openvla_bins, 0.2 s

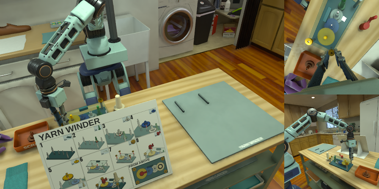R -359 127 934, 6 79 61, 93 17 -32, 23. Base. Camera 740, -6 -79 -61

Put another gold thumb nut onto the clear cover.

128 128 128 129 128 128 65 128 128 128
